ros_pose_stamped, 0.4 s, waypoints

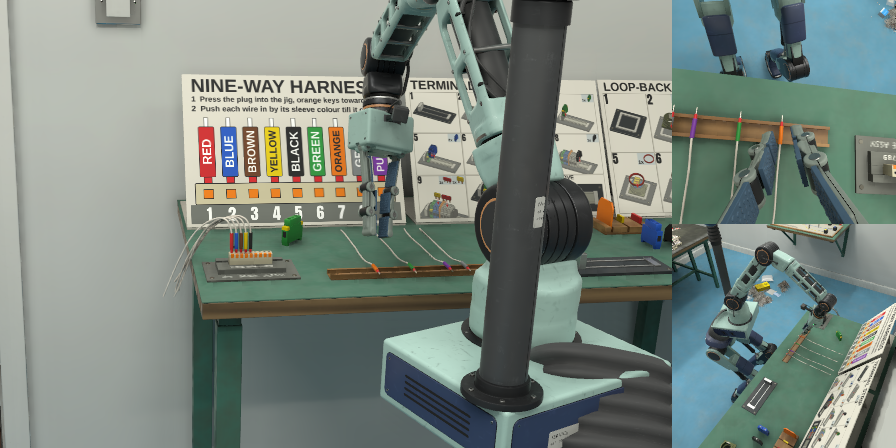R 436 -68 83, -35 23 -91, 3 97 23, 20. Base. Camera -752 818 520, 79 -54 -28, -55 -83 5
pose: {position: {x: 0.4359, y: -0.0681, z: 0.0830}, orientation: {x: 0.005, y: -0.976, z: -0.119, w: 0.181}}
gripper: {position: 0.0200}
base: {forward: 0.0000, left: 0.0000, turn_left: 0.000}

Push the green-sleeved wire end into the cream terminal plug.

pose: {position: {x: 0.4156, y: -0.1118, z: 0.0569}, orientation: {x: -0.159, y: -0.928, z: -0.063, w: 0.331}}
base: {forward: -0.0003, left: -0.0001, turn_left: 0.000}
